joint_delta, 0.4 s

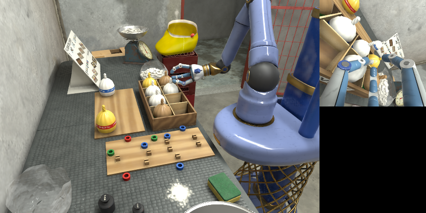R joints 112 42 22 134 -86 -62 63, 291 -364 136, 95 -20 -23, -6 -86 51, 32, tips 0 -18 147, 28 17 147, -17 12 149. Torso joints 456. Base. Camera 591 661 632, -18 -83 -53, -98 22 -1

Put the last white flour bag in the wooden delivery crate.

R452401541497568572607515t500490500i503501500m492503497 B500500500
